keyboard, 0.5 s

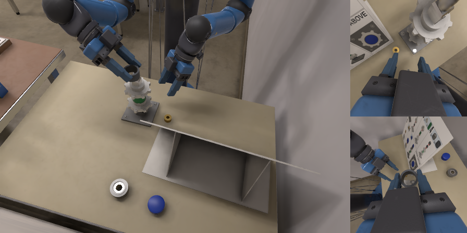R -101 424 438, 72 63 -28, -36 0 -93, 45. L 3 557 503, -38 90 -21, -50 0 87, 56. Base. Camera 689, 5 83 56, 100 -6 0

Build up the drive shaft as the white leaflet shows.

R> d1 f2 w38 e1 j1 x10
